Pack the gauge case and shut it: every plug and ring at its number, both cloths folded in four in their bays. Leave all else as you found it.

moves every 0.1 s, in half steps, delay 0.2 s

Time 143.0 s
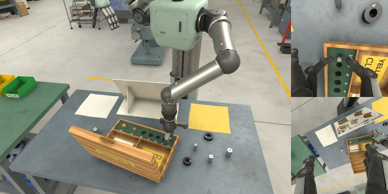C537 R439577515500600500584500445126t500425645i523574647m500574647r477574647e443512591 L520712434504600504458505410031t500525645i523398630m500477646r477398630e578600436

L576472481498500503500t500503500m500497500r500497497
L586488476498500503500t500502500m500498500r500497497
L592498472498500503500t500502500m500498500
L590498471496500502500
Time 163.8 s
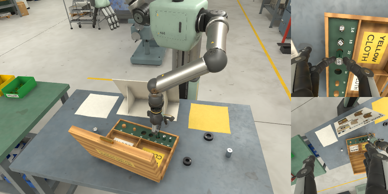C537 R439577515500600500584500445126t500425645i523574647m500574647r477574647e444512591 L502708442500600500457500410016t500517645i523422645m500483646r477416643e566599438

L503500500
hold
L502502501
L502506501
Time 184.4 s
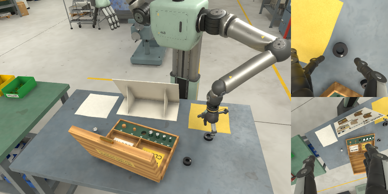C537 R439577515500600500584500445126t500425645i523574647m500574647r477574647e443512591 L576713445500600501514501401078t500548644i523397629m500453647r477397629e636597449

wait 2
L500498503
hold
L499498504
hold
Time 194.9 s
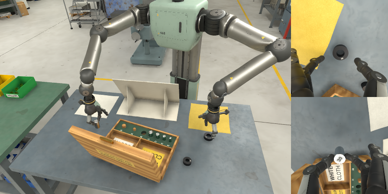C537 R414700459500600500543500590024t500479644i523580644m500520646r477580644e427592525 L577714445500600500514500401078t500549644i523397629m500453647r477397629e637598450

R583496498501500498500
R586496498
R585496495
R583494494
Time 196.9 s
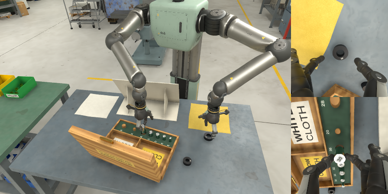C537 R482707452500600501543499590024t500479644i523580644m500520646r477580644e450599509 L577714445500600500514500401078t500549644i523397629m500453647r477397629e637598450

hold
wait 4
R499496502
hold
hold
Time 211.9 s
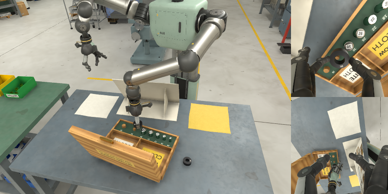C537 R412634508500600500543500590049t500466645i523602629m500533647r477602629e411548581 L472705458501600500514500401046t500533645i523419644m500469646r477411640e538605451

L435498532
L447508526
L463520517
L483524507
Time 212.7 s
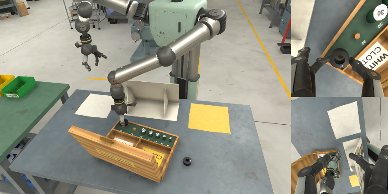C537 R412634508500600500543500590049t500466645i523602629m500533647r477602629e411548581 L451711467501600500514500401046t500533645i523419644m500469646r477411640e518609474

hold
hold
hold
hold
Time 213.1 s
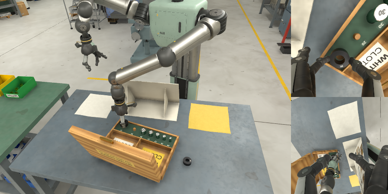C537 R412634508500600500543500590049t500466645i523602629m500533647r477602629e411548581 L451711467500600500514500401046t500533645i523419644m500469646r477411640e518609474

L507496500
L508496499
L507496500
hold
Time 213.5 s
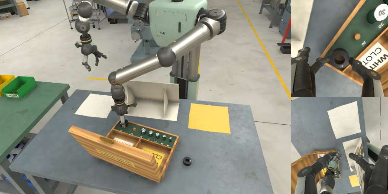C537 R412634508500600500543500590049t500466645i523602629m500533647r477602629e411548581 L451711467500600500514500401046t500533645i523419644m500469646r477411640e518609473

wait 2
L503496500
L501496498
L501498498
L501498498
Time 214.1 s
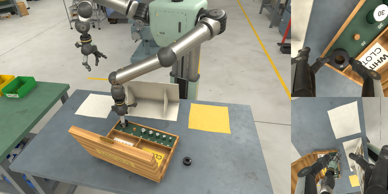C537 R412634508500600500543500590049t500466645i523602629m500533647r477602629e411548581 L451711467500600500514500401046t500533645i523419644m500469646r477411640e518609473

L503498500
hold
L505500504
L506502502
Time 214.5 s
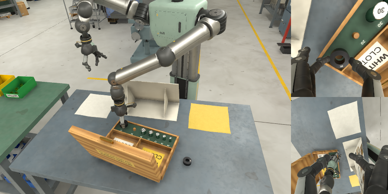C537 R412634508500600500543500590049t500466645i523602629m500533647r477602629e411548581 L451712466500600500514500401046t500533645i523419644m500469646r477411640e517609475

L506504502
L506504502
L505504504
L506504502
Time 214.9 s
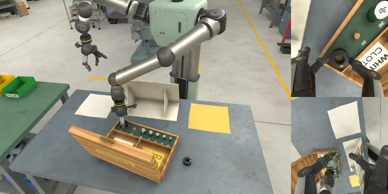C537 R412634508500600500543500590049t500466645i523602629m500533647r477602629e411548581 L451713466500600500514500401046t500533645i523419644m500469646r477411640e517610475

L507506500
L506506499
L504504501
L504504501
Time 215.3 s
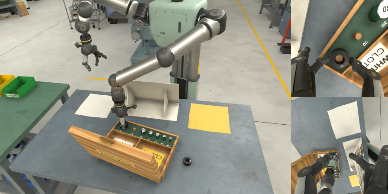C537 R412634508500600500543500590049t500466645i523602629m500533647r477602629e411548581 L451715466500600500514500401046t500533645i523419644m500469646r477411640e517612477

hold
L506496502
hold
hold
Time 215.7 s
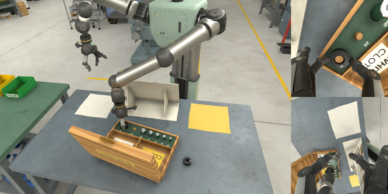C537 R412634508500600500543500590049t500466645i523602629m500533647r477602629e411548581 L451716466500600500514500401046t500533645i523419644m500469646r477411640e516612478

hold
hold
hold
Lt500481495i500501500m500529491
Lt500491498m500515497
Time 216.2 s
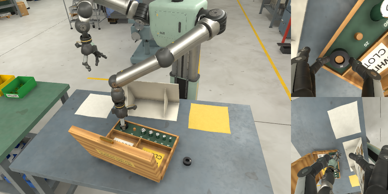C537 R412634508500600500543500590049t500466645i523602629m500533647r477602629e411548581 L451716466500600500514500401046t500533645i523420644m500469647r477411640e516612478

Lt500501500i500499500m500501500
Li500499500m500499500
hold
Lt500501500
L504498501m500499500
Lt500504500m500497500
Lt500503500
Lt500502500
Li500491495r500494496
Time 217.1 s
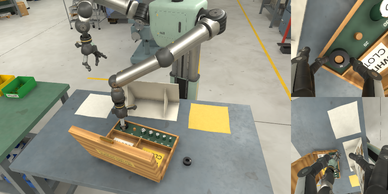C537 R412634508500600500543500590049t500466645i523602629m500533647r477602629e411548581 L451716466500600500514500401054t500537645i523419644m500465647r477411640e516612478

L506484502t500502500i500489493m500498500
L506464502t500501500i500490493m500499500r500489492
L520450492500502500500t500503500i500489491m500497500
L540444479500504500500t500501500i500487490m500499500r500493494
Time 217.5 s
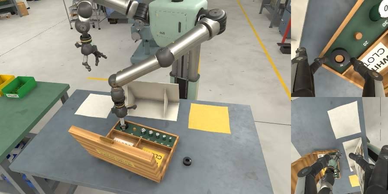C537 R412634508500600500543500590049t500466645i523602629m500533647r477602629e411548581 L451713466500600499514499401057t500538645i523411640m500463647r477406637e517610475

L559458463500504500500t500502500m500498500
L570482454500506500500t500502500i500494495r500496496
L578496450501506498500i500496496
L579496446501508498500t500501500
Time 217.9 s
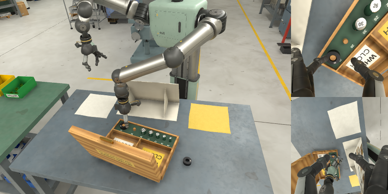C537 R412634508500600500543500590049t500466645i523602629m500533647r477602629e411548581 L459705460500600499511499401060t500540645i523400632m500462647r477402633e526605463

L576496446502508501500t500501500i500497497m500499500
L575498448502506501500
L575498451500506500500
L575498451500508500500r500496497
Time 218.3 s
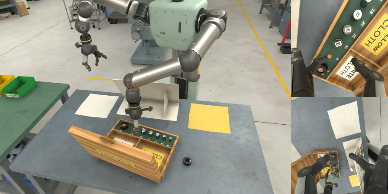C537 R412634508500600500543500590049t500466645i523602629m500533647r477602629e411548581 L475704448500600500506500400062t500541645i523401632m500461647r477403634e541604449

L575498451500508500500t500501500m500499500e561486470
L577498452501506498500e560484474
L580498451500506500500r500496496
L581498452500506500500i500496496
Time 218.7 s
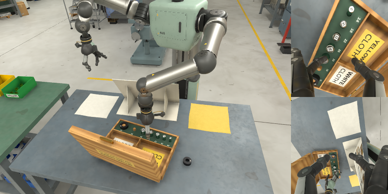C537 R412634508500600500543500590049t500466645i523602629m500533647r477602629e411548581 L491704437500600499500499400063t500541645i523400632m500460647r477401632e556602441

L582498451500508500500t500501500m500499500r500496497
L580498451500508500500r500497498
L575498451500506500500r500497497
L573496449500506500500r500499499
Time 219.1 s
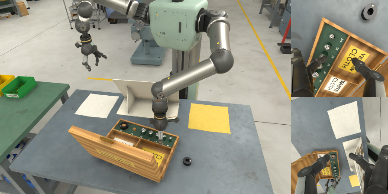C537 R412634508500600500543500590049t500466645i523602629m500533647r477602629e411548581 L508704426500600500495500400064t500542645i523400632m500460647r477399631e572600436

L573498449500506500500t500501500m500499500r500498498
L574500452500508500500e544488497
L575502451500508500500
L575504451500506500500
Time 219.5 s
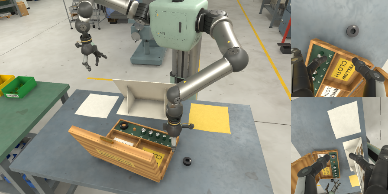C537 R412634508500600500543500590049t500466645i523602629m500533647r477602629e411548581 L526704414500600500489500401066t500542645i523400632m500459647r477399631e588597434

L565520458500506500500t500501500m500499500
L540540472
L523548485
L510540497
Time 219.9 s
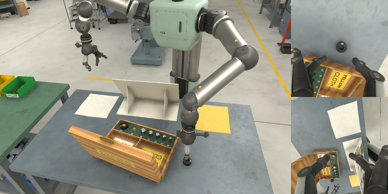C537 R412634508500600500543500590049t500466645i523602629m500533647r477602629e411548581 L538707405500600500485500401066t500543645i523400632m500459647r477399631e595596435

L502524501
hold
hold
L502498504
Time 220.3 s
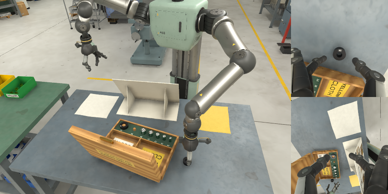C537 R412634508500600500543500590049t500466645i523602629m500533647r477602629e411548581 L540715404500600500485500401067t500543645i523400632m500458646r477399631e594601435

hold
hold
hold
hold
hold
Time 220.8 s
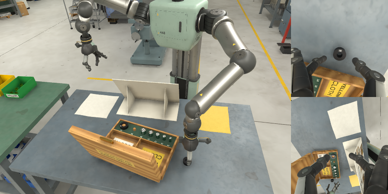C537 R412634508500600500543500590049t500466645i523602629m500533647r477602629e411548581 L540715404500600500485500401067t500543645i523400632m500458646r477399631e594601435

L498498503
hold
hold
L502500501t500499500i500497497m500501500r500498498
L499506502i500498498
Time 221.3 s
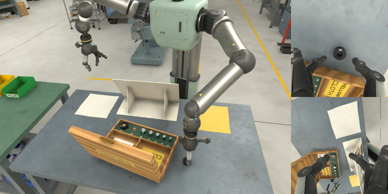C537 R412634508500600500543500590049t500466645i523602629m500533647r477602629e411548581 L540715404500600500485500401067t500543645i523400632m500458646r477399631e593601435

L498512503t500498500i500497497m500502500
L496520502t500497500m500504500r500498498
L497526500498500499500t500492500i500499499m500512499r500501500
L499526502t500498500i500496496m500502500r500498498
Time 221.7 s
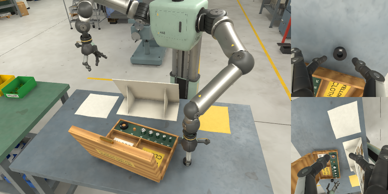C537 R412634508500600500543500590049t500466645i523602629m500533647r477602629e411548581 L539718404500600500485500401064t500542645i523401633m500460647r477399631e592603436

L500522500t500495500i500497497m500506500r500498498
L503516500500500500500t500501500m500497500r500496496
L502510501t500501500i500494494
Lt500501500i500493494
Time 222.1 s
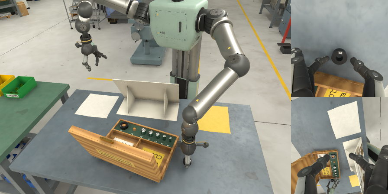C537 R412634508500600500543500590049t500466645i523602629m500533647r477602629e411548581 L539723404501600500485500401053t500538645i523403634m500466646r477402633e589606436

L502500501m500498500
Lt500498500i500497497m500502500r500495496
Lt500495500m500505500
hold
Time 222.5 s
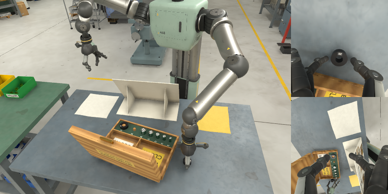C537 R412634508500600500543500590049t500466645i523602629m500533647r477602629e411548581 L538724404501600500485500401057t500538645i523397629m500463646r477402633e589607436

Lt500495500m500505500
Lt500495500m500504500
Lt500495500m500505500
Lt500495500m500504500
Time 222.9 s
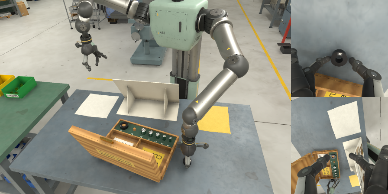C537 R412634508500600500543500590049t500466645i523602629m500533647r477602629e411548581 L539724404501600500485500401047t500534645i523398629m500469646r477399630e589607436

Lt500495500m500499500
Lt500499500m500501500
Lt500493498i500502502m500512497r500501500
Lt500487496i500505505m500524493r500503503
Lt500481494i500506505m500530489r500506505
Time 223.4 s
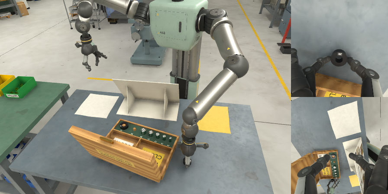C537 R412634508500600500543500590049t500466645i523602629m500533647r477602629e411548581 L539724404501600500485500401040t500529645i523398629m500471646r477399631e589607436

Li500506505r500506505
Lt500480493i500506505m500529489r500507505
Li500507505
Lt500480494i500507505r500504503
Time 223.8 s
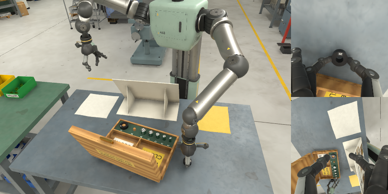C537 R412634508500600500543500590049t500466645i523602629m500533647r477602629e411548581 L539724404501600500485500401037t500528645i523404635m500474646r477405636e589607436

Lr500505503
Lt500481494i500505503
hold
L500494503r500503502
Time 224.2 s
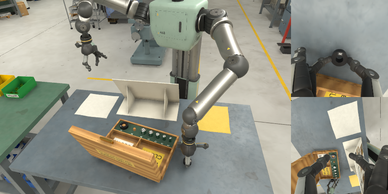C537 R412634508500600500543500590049t500466645i523602629m500533647r477602629e411548581 L539724404501600500485500401037t500528644i523413641m500473646r477414641e589607436

L500478503i500503501r500503502
L500460503
L497440508502500501500i500504502r500501500
L489430515i500505502r500499499e510460493
L473440527r500500499e495468494
